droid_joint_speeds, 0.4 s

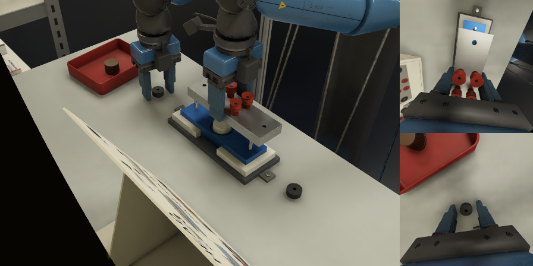R joints -4 1 92 0 -93 -74, 442 -192 17, 0 0 -100, -98 22 0, 46. L joints -27 9 98 0 -107 115, 446 30 105, 0 0 -100, -100 4 0, 56. Torso joints 819. Base. Camera 920 455 608, -51 -54 -67, -73 68 1

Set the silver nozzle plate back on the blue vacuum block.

[0.00, 0.00, 0.00, 0.00, 0.00, 0.00, 0.51, -0.12, 0.06, -0.12, 0.00, 0.06, 0.12, 0.51, 0.000, 0.000, 0.000, 0.000]
